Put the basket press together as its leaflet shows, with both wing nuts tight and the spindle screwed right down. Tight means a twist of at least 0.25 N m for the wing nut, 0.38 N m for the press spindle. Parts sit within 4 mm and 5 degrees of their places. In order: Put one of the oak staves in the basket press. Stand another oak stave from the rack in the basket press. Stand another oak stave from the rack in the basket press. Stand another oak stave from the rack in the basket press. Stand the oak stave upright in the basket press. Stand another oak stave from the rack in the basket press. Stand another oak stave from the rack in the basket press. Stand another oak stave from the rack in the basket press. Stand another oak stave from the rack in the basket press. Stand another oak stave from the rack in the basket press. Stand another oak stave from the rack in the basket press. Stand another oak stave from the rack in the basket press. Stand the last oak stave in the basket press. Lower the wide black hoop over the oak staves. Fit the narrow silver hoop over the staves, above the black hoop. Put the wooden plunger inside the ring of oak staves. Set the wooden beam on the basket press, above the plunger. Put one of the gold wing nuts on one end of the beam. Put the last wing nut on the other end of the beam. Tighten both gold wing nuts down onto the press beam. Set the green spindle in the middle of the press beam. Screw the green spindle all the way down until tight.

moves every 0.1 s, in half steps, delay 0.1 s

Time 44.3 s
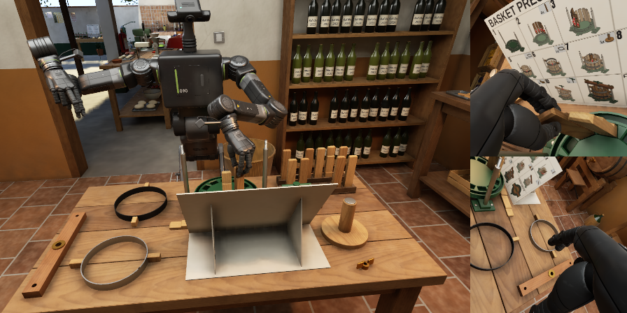C527 R357571487500600500571500430096t515488623i523606624m506606625r490540566l479539560e314568560 L499619458501600499435502576006t516466624i524446626m506444625r490457556l478458550e536594533

L501522502
hold
L501504502
hold
R503498501
Lt502487496i498508497m500505498
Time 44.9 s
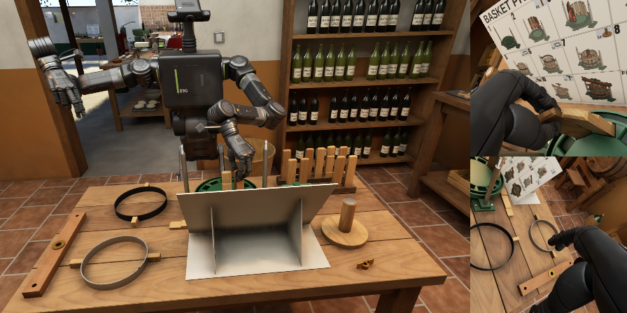C527 R357571487500600500571500430096t515488623i523606624m506606625r490540566l479539560e314568560 L499622458501600498435502576007t515466624i525445626m506444625r490457556l478458550e536595534

L503502503t501500500i500501500m500501500
Lt500501500i500499500m500499500
Lt500501500i500498500m500498500
L503484503t500499500i500499500m500499500
L508450503t500500499i500499500m500499500
L519420505t500505500i499492500m500494500r500501502l500501501e514460486
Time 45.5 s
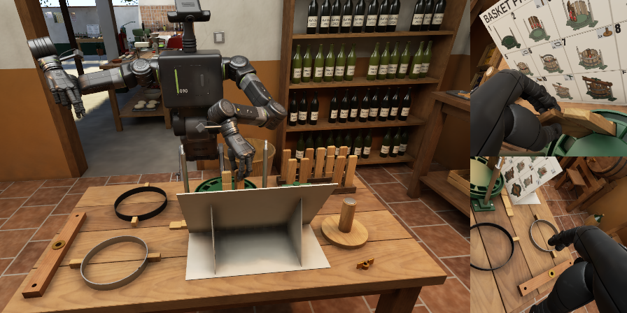C527 R357571487500600500571500430096t515488623i523606624m506606625r490540566l479539560e314568560 L500618458501600499435502576011t515468624i525443626m506442625r490457556l478458550e536593533

L535404512t500508500i499490499m500492500r500502503l500501503
L557408519t500505500r500502507l501502506
L578424526t500501500r500500505l501500504
L598446531502508499500t500498500i500499500r500500503l501500502
L604470535502520499500r500500502l500500502
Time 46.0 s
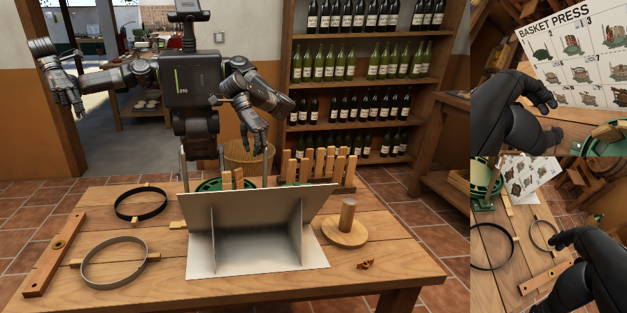C527 R357571487500600500571500430096t515488623i523606624m506606625r490540566l479539560e314568560 L518597464502600499438502578025t515473624i524433625m506434625r490458562l478460556e548584536

L606492541500532500500r500500502e593492580
L604510548501538502500r500500502e596494600
L598526554503538501500l501500502
L585542559503538501500r500501501
L571554563500540500500r500501501
